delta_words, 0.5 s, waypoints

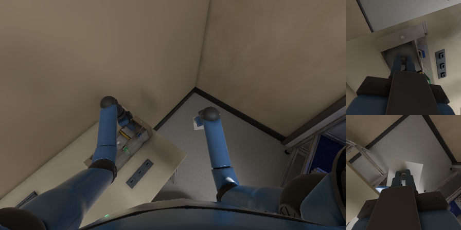R 163 765 467, 1 91 42, 92 -18 36, 15. L -235 797 445, 27 96 -1, 38 -12 -92, 15. Base. Camera 908, 0 83 55, 100 0 0

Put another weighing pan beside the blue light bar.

R right 0 close 14 L left 3 down 19 near 4 tipaway 9 tipright 7 close 15 B500500500
